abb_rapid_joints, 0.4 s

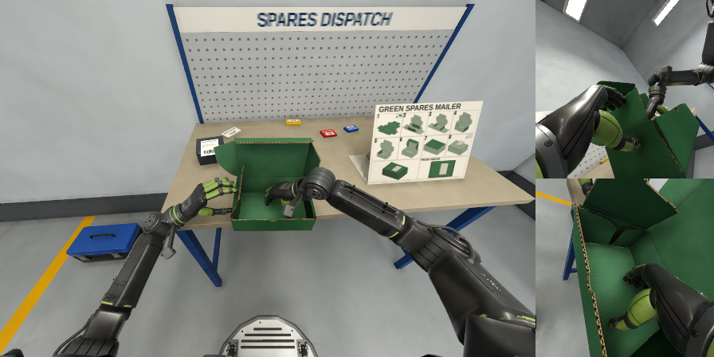R joints 49 32 -60 108 50 -68 15, 465 -38 17, 1 1 -100, 66 75 1, 82, tips 15 -2 124, 21 94 125, 4 95 125, -13 95 122, -27 95 107. L joints 5 26 -6 97 135 -60 -92, 436 112 106, 34 -90 -28, -9 27 -96, 76, tips 17 1 124, 21 -91 125, 4 -90 125, -12 -90 121, -28 -92 108. Torso joints 441. Base. Head 0 45. Camera 101 1 533, 71 0 -71, 0 -100 0
T_ROB_R: MoveAbsJ [49.5,32.1,-59.6,107.8,49.8,-68.0,14.7], vmax, fine, tool0;
T_ROB_R: g_MoveTo 81.6;
T_ROB_R: Set_thumb [15.0,-1.8,124.3];
T_ROB_R: Set_index [21.4,94.0,125.5];
T_ROB_R: Set_middle [4.5,95.4,124.9];
T_ROB_R: Set_ring [-12.6,94.8,121.6];
T_ROB_R: Set_little [-27.2,94.5,107.2];
T_ROB_L: MoveAbsJ [5.0,25.6,-6.0,96.9,135.1,-60.1,-92.2], vmax, fine, tool0;
T_ROB_L: g_MoveTo 76.1;
T_ROB_L: Set_thumb [17.0,0.5,124.3];
T_ROB_L: Set_index [20.8,-91.3,125.2];
T_ROB_L: Set_middle [4.3,-89.8,125.2];
T_ROB_L: Set_ring [-12.1,-90.3,121.5];
T_ROB_L: Set_little [-27.8,-91.5,108.4];
Set_torso [441.1];
Set_base [0.0,0.0,0.0];
Set_head [0.0,45.1];

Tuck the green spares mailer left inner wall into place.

T_ROB_R: MoveAbsJ [48.7,32.2,-60.1,107.2,49.6,-67.4,14.2], vmax, fine, tool0;
T_ROB_R: g_MoveTo 83.9;
T_ROB_R: Set_thumb [14.9,-1.0,124.3];
T_ROB_R: Set_index [21.9,93.8,125.5];
T_ROB_R: Set_middle [4.4,100.4,125.9];
T_ROB_R: Set_ring [-12.6,95.0,121.6];
T_ROB_R: Set_little [-27.5,96.1,107.1];
T_ROB_L: MoveAbsJ [16.8,31.7,-14.7,91.7,129.5,-65.1,-83.1], vmax, fine, tool0;
T_ROB_L: g_MoveTo 87.4;
T_ROB_L: Set_thumb [15.0,3.8,124.3];
T_ROB_L: Set_index [20.9,-102.3,125.1];
T_ROB_L: Set_middle [4.3,-97.9,125.2];
T_ROB_L: Set_ring [-12.1,-98.3,121.5];
T_ROB_L: Set_little [-27.6,-98.3,105.3];
Set_base [0.0,0.1,0.0];
Set_head [-0.1,45.1];
